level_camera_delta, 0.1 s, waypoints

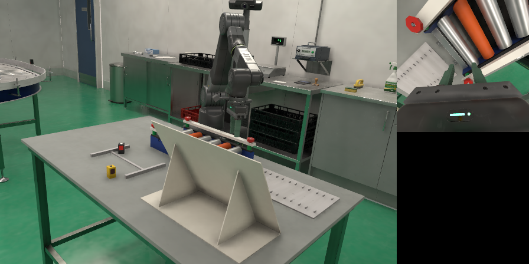R 175 422 1313, 2 100 -2, -23 2 97, 42. Base. Camera 569, 2 31 95, 100 -6 0

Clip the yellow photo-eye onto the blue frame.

R396509461495448500500
